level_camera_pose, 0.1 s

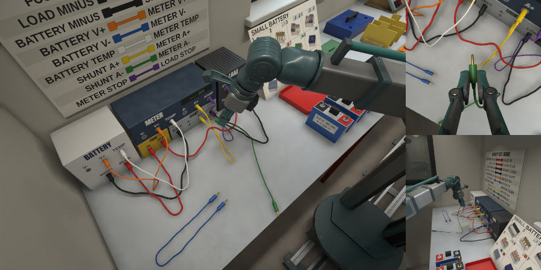R 30 485 425, -35 93 12, 33 0 95, 11. Base. Camera 700, -5 80 60, 100 6 0
R508621356465593512533500595011 B500500500

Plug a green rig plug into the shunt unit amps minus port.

R496624367468593519553501585000
